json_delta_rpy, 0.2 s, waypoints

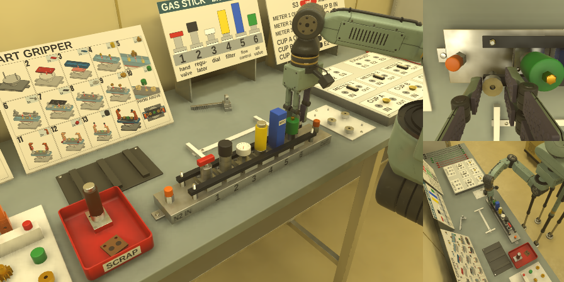R 616 -168 75, 0 1 -100, 2 100 1, 28. Base. Camera 96 460 526, 69 -47 -55, -58 -81 -4

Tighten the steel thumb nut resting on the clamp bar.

{"arm": {"rotation": {"roll": -0.4, "pitch": 0.3, "yaw": 29.5}}, "base": {"forward": -0.1, "left": -0.1, "turn_left": 0.0}}
